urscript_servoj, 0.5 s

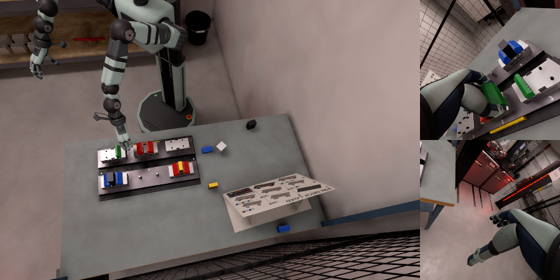R joints 153 19 32 109 38 -10 -9, 539 -160 1178, 0 0 -100, 100 0 0, 81, tips 13 -10 103, 18 89 104, 3 90 105, -11 90 102. L joints 130 -12 -9 94 19 -18 55, 580 293 1039, 1 0 -100, -54 -84 0, 50, tips 12 -8 104, 18 -71 105, 3 -71 106, -11 -64 103. Torso joints 820. Base. Camera 788 820 2129, -38 -17 -91, -56 82 8
servoj([2.6635, 0.3355, 0.5661, 1.8960, 0.6597, -0.1670, -0.1537]) # right
rq_move(0) # right
set_thumb([0.013, -0.010, 0.103]) # right
set_index([0.018, 0.089, 0.104]) # right
set_middle([0.003, 0.090, 0.105]) # right
set_ring([-0.011, 0.090, 0.102]) # right
servoj([2.2760, -0.2115, -0.1541, 1.6372, 0.3254, -0.3067, 0.9529]) # left
rq_move(97) # left
set_thumb([0.012, -0.008, 0.104]) # left
set_index([0.018, -0.071, 0.105]) # left
set_middle([0.003, -0.071, 0.106]) # left
set_ring([-0.011, -0.064, 0.103]) # left
set_torso([0.820])
set_base([0.000, 0.000, 0.0000])

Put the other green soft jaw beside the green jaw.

servoj([2.6655, 0.3361, 0.5668, 1.8988, 0.6604, -0.1667, -0.1525]) # right
servoj([2.0487, -0.2633, -0.1605, 1.2273, 0.3045, -0.4274, 0.8410]) # left
rq_move(144) # left
set_thumb([0.014, -0.033, 0.101]) # left
set_index([0.017, -0.055, 0.104]) # left
set_middle([0.004, -0.062, 0.104]) # left
set_base([0.000, 0.000, -0.0005])
